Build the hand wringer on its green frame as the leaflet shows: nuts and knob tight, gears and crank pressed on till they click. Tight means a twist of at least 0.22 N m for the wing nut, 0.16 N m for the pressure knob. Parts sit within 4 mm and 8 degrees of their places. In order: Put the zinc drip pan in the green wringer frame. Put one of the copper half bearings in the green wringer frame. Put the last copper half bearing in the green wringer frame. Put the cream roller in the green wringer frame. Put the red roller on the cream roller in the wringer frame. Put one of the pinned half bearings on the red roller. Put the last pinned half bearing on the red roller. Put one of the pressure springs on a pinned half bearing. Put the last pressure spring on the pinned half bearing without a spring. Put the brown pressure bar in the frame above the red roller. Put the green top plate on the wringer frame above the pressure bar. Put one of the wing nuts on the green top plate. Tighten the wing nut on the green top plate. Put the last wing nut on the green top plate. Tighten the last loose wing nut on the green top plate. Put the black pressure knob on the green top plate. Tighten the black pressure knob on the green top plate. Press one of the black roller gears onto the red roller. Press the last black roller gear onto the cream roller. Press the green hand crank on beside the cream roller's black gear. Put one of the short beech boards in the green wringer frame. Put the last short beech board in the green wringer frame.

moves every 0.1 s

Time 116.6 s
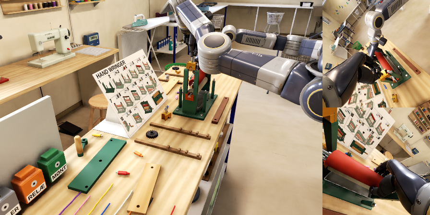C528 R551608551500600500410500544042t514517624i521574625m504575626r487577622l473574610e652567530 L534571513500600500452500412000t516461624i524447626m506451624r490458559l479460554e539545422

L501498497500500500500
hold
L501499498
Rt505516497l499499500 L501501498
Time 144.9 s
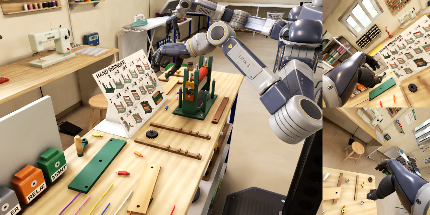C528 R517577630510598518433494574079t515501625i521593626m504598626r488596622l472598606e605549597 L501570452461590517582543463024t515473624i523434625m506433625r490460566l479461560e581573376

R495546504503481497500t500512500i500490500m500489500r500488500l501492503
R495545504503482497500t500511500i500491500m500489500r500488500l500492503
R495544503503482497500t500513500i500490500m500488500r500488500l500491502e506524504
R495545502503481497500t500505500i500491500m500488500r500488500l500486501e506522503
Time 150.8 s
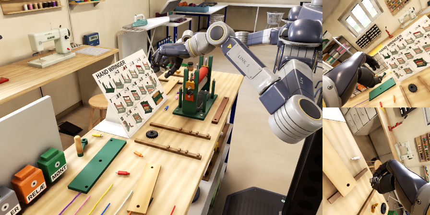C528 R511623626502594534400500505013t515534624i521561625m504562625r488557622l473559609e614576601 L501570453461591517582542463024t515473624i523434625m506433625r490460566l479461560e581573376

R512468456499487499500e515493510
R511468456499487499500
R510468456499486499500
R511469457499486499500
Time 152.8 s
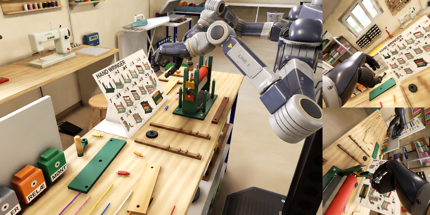C528 R534576520472595516453501412013t514533624i521561625m504563625r488557622l473559609e599559593 L501569452461590517582543463024t515473624i523434625m506433625r490460566l479461560e581572376

R507511475500492500500
R504511488
R502509497499499500500
R502504501
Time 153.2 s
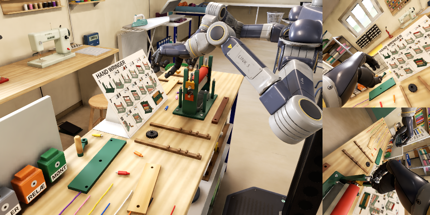C528 R535581513471595514459501409013t514533624i521561625m504563625r488557622l473559609e597562590 L501570452461591517582542463024t515473624i523434625m506433625r490460566l479461560e581573376

hold
hold
R501500500
hold
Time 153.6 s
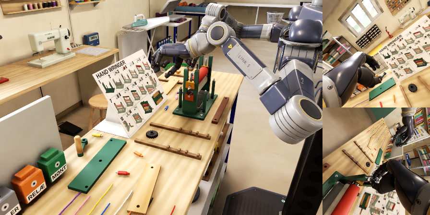C528 R535582513471595513459501409013t514533624i521561625m504563625r488557622l473559609e597562590 L501570452461591517582543463024t515473624i523434625m506433625r490460566l479461560e581573376

hold
R502499502
R502500503
hold
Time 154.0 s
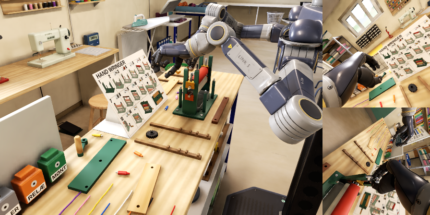C528 R535582513471595513459501409013t514533624i521561625m504563625r488557622l473559609e597562590 L501570452461591517582543463024t515473624i523434625m506433625r490460566l479461560e581573376

hold
hold
R502508500501500502500
R503516500501500504500
R502516500
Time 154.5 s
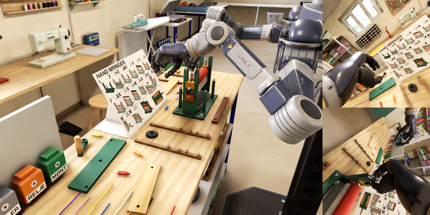C528 R535585513469594514459500409013t514533624i521561625m504563625r488557622l473559609e599565591 L501570452461591517582543463024t515473624i523434625m506433625r490460566l479461560e581573376

R502513501500500502500
R502518501t501511497i500495499
R501524501e505512502
R502525502501500498500
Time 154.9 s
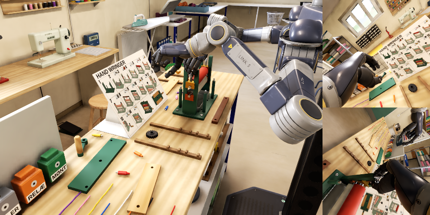C528 R535593513467593514460499408013t514533624i521561625m504563625r487560623l473559609e600570592 L502570452461590517582543463024t515473624i523434625m506433625r490460566l479461560e581573376

R501515503t501510497r501494498
hold
hold
R502501502
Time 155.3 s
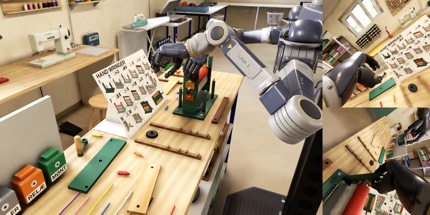C528 R535597513467593514460500408013t515533624i521561625m504562625r487560623l473560609e601571592 L501570452461591517582543463024t515473624i523434625m506433625r490460566l479461560e581573376

hold
R502499501500500500500
hold
hold
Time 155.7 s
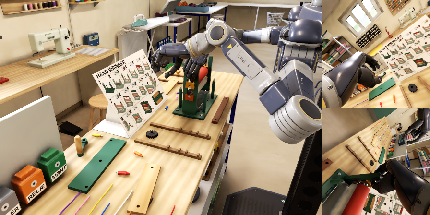C528 R535597513467593514460500408013t515533624i521561625m504562625r487559623l473560609e601571592 L501570452461591517582542463024t515473624i523434625m506433625r490460566l479461560e581573376

hold
R502499501500500500500
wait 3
Rt501509497i500496498l499499500
Rt501504499i500498499m500498499r500497499l500499500
Rt500499500i500501500m500501500r500501500l500501500
Rt500499500i500502500m500502500r500502500l500502500
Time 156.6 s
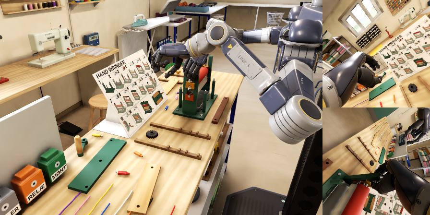C528 R535597513467593514461500408015t515532624i521561625m504563625r487560623l472560610e601571592 L501570452461591517582543463024t515473624i523434625m506433625r490460566l479461560e581573376

Rt500498500i500503500m500503500r500503500l500503500
Rt500497500i500504500m500504500r500504500l500504500
Rt500491500i500508500m500508500r500512499l500509500
Rt500491500i500509500m500507500l500510500
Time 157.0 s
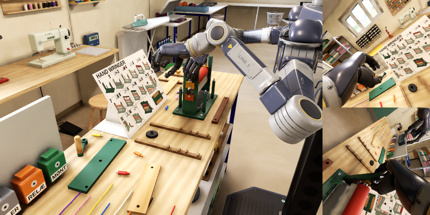C528 R535597513467593514460500408024t515528624i521566625m504568626r487566623l472565610e601571592 L501570452461591517582543463024t515473624i523434625m506433625r490460566l479461560e581573376

Rt500493500l500510500
hold
hold
hold
hold
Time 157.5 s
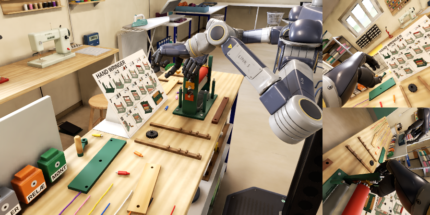C528 R535597513467593514460500408037t515521624i521573625m504573626r487574622l473575610e601571592 L501570452461591517582543463024t515473624i523434625m506433625r490460566l479461560e581573376

R501491501500501500500
R501477502
R499468503500502500500
R495465504500503500500
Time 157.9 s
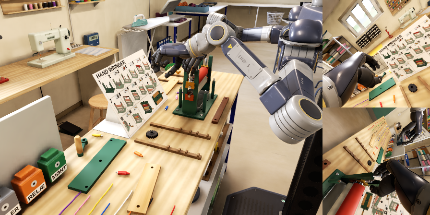C528 R535588514468593515459500409037t515521624i521573625m504573626r487574622l473575610e599567591 L501570452461591517582543463024t515473624i523434625m506433625r490460566l479461560e581573376

R485466508500507500500e491476494
R473470515500514500500e491474493
R472477525500517500500e496480497
R479483536500518501500e503488504
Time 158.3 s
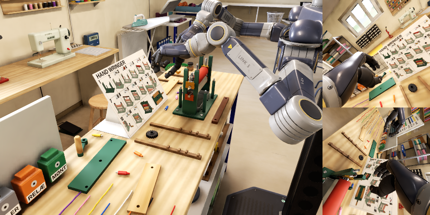C528 R525575520472594520443500418037t515521624i521573625m504573626r487574622l473575610e596557589 L501570452461591517582542463024t515473624i523434625m506433625r490460566l479461560e581573376

R489488545500517501500e511493512
R499494551500516500500e518496518
R506497553500514500500e522501521
R509498552500513500500e523503520
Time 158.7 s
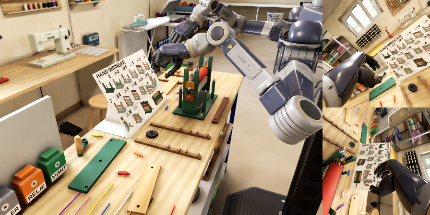C528 R523572542477594526425500434037t515521624i521573625m504573626r487574622l473575610e603555596 L501570453461591517582543463024t515473624i523434625m506433625r490460566l479461560e581573376

R509499552500513500500e524503519
R509500552500513500500e524502517
R509500552500513500500e524502516
R509500552500513500500e523501514
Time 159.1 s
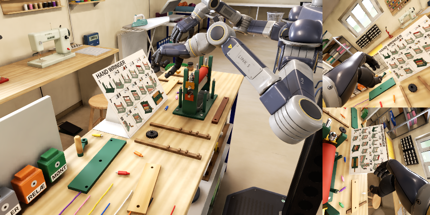C528 R526572565483594530413500451037t515521624i521573625m504573626r487574622l473575610e614556604 L501570452461591517582543463024t515473624i523434625m506433625r490460566l479461560e581573376

R509500552500513500500
R510502552500513500500
R511507551500512500500
R512512550501512500500e521509508
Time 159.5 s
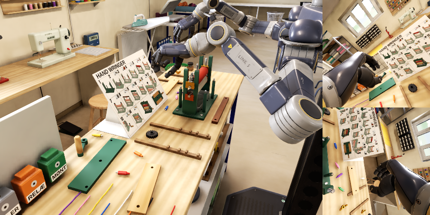C528 R530574589489594532405500469037t515521624i521573625m504573626r487574622l473575610e624559609 L501570452461591517582543463024t515473624i523434625m506433625r490460566l479461560e581573376

R514519546501511500500e524511508
R516525542500509500500e525514507
R517530539500508500500
R517533537500508500500
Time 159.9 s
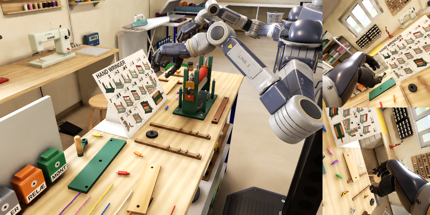C528 R537585608494594534401500483037t515521624i521573625m504573626r487574622l473575610e635565612 L501570453461591517582543463024t515473624i523434625m506433625r490460566l479461560e581573376

R517535535500508500500
R518535535500507500500
R518535534500507500500e520519498
R517535535501507500500e519518497
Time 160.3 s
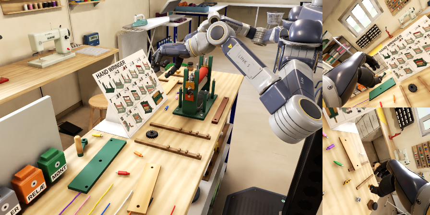C528 R544601624498594534400500495037t515521624i521573625m504573626r487574622l473575610e645575612 L501569453461591517582542463024t515473624i523434625m506433625r490460566l479461560e581573376

R517536535501507500500e516518496
R517536535500508500500e514518495
R517534534500507500500e511515495
R517533533500507500500e509514495
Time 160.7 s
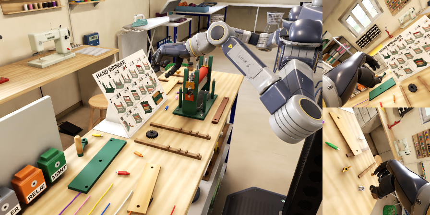C528 R551617640502594534400500506037t515521624i521573625m504573626r487574622l473575610e651582610 L501569453461591517582543463024t515473624i523434625m506433625r490460566l479461560e581573376

R514526526500506500500e506511496
R508516515e503506497
R505508509501502500500
R504505505
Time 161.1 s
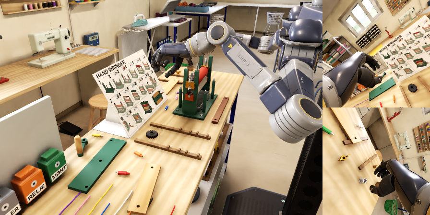C528 R556626648505594534401501512037t515521624i521573625m504573626r487574622l473575610e653586609 L501569453461591517582542463024t515473624i523434625m506433625r490460566l479461560e581573376

R502504503
R502503503500501501500
R502503503
R502503502
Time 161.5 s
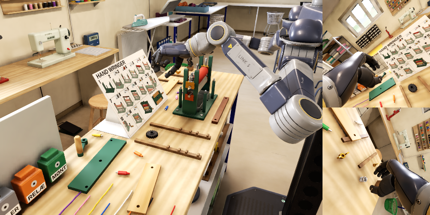C528 R556627650505594534401500514037t515521624i521573625m504573626r487574622l473575610e654587608 L501570453461591517582543463024t515473624i523434625m506433625r490460566l479461560e581573376

R501502500
hold
hold
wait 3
R501499498
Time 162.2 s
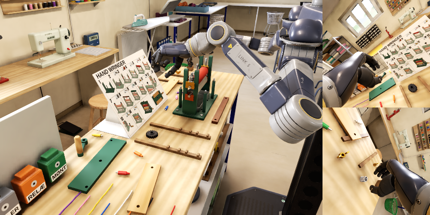C528 R556628650505594534401500514037t515521624i521573625m504573626r487574622l473575610e654587608 L501570453461591517582543463024t515473624i523434625m506433625r490460566l479461560e581573376

hold
hold
R501501500t500499500m500501500l500501500
R499512499t500498500i500501500m500502500r500501500l500502500
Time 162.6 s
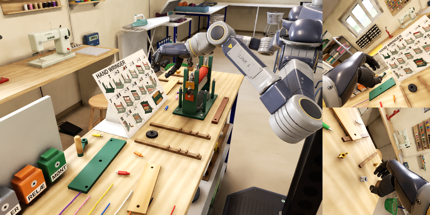C528 R556628650505594534401500514037t515521624i521573625m504573626r487574622l473575610e654587608 L501570453461591517582543463024t515473624i523434625m506433625r490460566l479461560e581573376

R498524499
R499526499
R500522499501499500500
R500515499
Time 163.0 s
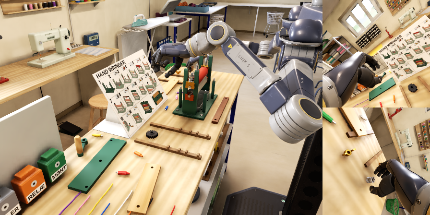C528 R555639650505594534401500513040t515519624i521574625m504575626r487575622l473577610e653592606 L501570453461591517582542463024t515473624i523434625m506433625r490460566l479461560e581573376

R501509500500500500500
hold
R500500499
hold
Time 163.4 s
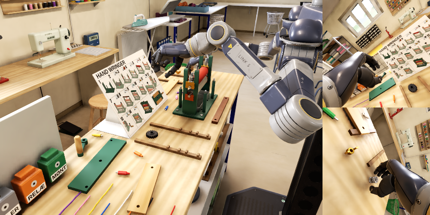C528 R555641650505594534401500513040t515519624i521574625m504575626r487575622l473577610e652593605 L501569453461591517582543463024t515473624i523434625m506433625r490460566l479461560e581573376

hold
Rt500504500i500497500m500495499r500495500l500498500
Rt500512500i500489500m500487499r500487500l500490500
Ri500489500m500488500r500487500
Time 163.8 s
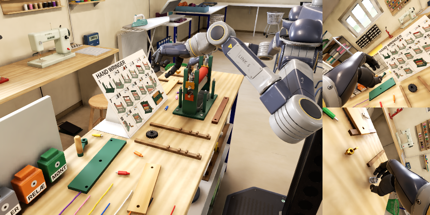C528 R555641650505594534401500513025t515526624i521567625m503566625r487566622l473571610e652593605 L501570453461591517582543463024t515473624i523434625m506433625r490460566l479461560e581573376

Rt500505500i500495500m500497500r500496500
Rt501504499i500498500m501500500r500497499l500494499
Rt501508498i500496499m501498499
Rt501512497i500494498m500496499
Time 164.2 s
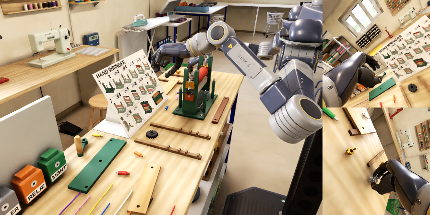C528 R555641650505594534401500513016t515532623i521564625m504563625r487561621l473564609e652593605 L501570453461591517582543463024t515473624i523434625m506433625r490460566l479461560e581573376

Rr500498500l500497500
Ri499493498m500497499r500497500
Rl500498500
hold
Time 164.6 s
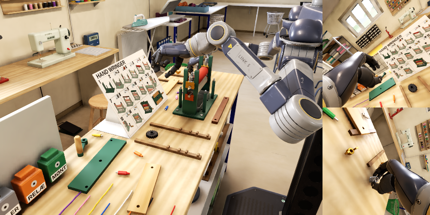C528 R555641650505594534401500513014t515533624i521564625m504562625r487559621l473561609e652593605 L501570453461591517582543463024t515473624i523434625m506433625r490460566l479461560e581573376

Rt501509497l500499500
R501498499
R501491499e500493504
R501482500
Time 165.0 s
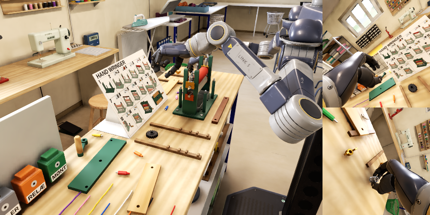C528 R555639650505594534401500513014t515534623i521564625m504562625r487558621l473560609e652592606 L501570453461591517582542463024t515473624i523434625m506433625r490460566l479461560e581573376

R501472500
R501469499
R501479499t501507498
R501492500t501505499i500494499m500498500
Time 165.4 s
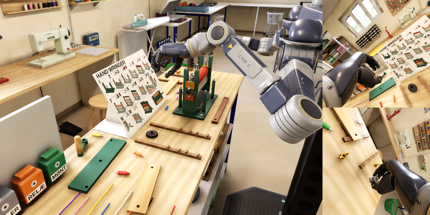C528 R555629649505594534401500513014t515533623i521564625m504562625r487558621l473560609e653588608 L501570453461591517582543463024t515473624i523434625m506433625r490460566l479461560e581573376

hold
R501500500
Rt500507498r500499500l500499500
hold
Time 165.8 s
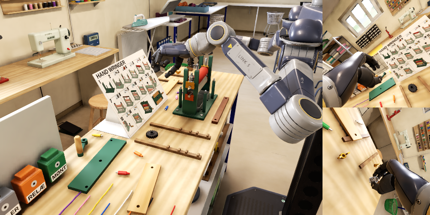C528 R555629650505594534401500513015t515532624i521563625m504562625r487558621l473560609e653588608 L501570453461591517582542463024t515473624i523434625m506433625r490460566l479461560e581573376

R505490491500497500500
R511475477499492499500
R516464468499488499500e519487505
R518461465499487499500t501509498i500494498m500497499
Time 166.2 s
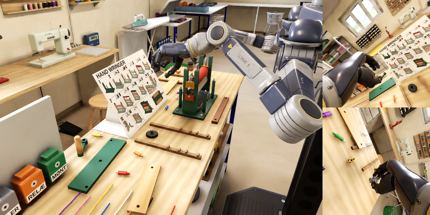C528 R560618639501594534400501500015t514533624i521563625m504562625r487557621l473559609e659585609 L501570453461591517582543463024t515473624i523434625m506433625r490460566l479461560e581573376

R518461465498487498500t501510498i500493498
R517461466498487498500t502511497i499492498
R517461466498487499500
R517461465498487499500t501511497i499491498m500496499r500499500l500499500e510482504
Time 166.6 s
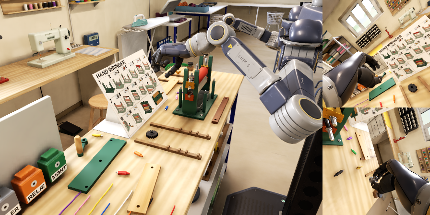C528 R567601624496595532402502480014t515533624i521563626m504562625r487557621l473559609e665580610 L501570453461591517582542463024t515473624i523434625m506433625r490460566l479461560e581573376

R518461465498487498500
R518461465498487498500
R515462464498486499500
R511465463498484499500t501510497i500492498
